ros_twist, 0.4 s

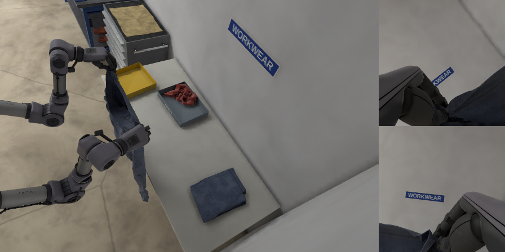R 639 -175 1597, 50 54 -68, 85 -14 51, 0, tips 11 39 123, 20 48 125, 5 50 127, -11 47 122, -28 48 109. L 642 163 1624, 55 -15 -82, -79 21 -57, 0, tips 11 -42 123, 21 -49 125, 5 -51 127, -11 -47 122, -28 -48 109. Base. Camera 432 -679 2415, 39 43 -81, 86 -49 16

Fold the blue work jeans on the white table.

right_twist: {linear: {x: -0.003, y: -0.008, z: -0.139}, angular: {x: 0.01, y: 0.09, z: 0.00}}
right_gripper: {position: 0.000}
right_thumb: {thumb_x: 0.000, thumb_y: 0.000, thumb_z: 0.000}
right_index: {index_x: 0.000, index_y: 0.000, index_z: 0.000}
right_middle: {middle_x: 0.000, middle_y: 0.000, middle_z: 0.000}
right_ring: {ring_x: 0.000, ring_y: 0.000, ring_z: 0.000}
right_little: {little_x: 0.000, little_y: 0.000, little_z: 0.000}
left_twist: {linear: {x: -0.005, y: 0.000, z: -0.140}, angular: {x: 0.02, y: 0.11, z: 0.00}}
left_gripper: {position: 0.000}
left_thumb: {thumb_x: 0.000, thumb_y: 0.000, thumb_z: 0.000}
left_index: {index_x: 0.000, index_y: 0.000, index_z: 0.000}
left_middle: {middle_x: 0.000, middle_y: 0.000, middle_z: 0.000}
left_ring: {ring_x: 0.000, ring_y: 0.000, ring_z: 0.000}
left_little: {little_x: 0.000, little_y: 0.000, little_z: 0.000}
cmd_vel: {linear: {x: 0.000, y: 0.000}, angular: {z: 0.000}}
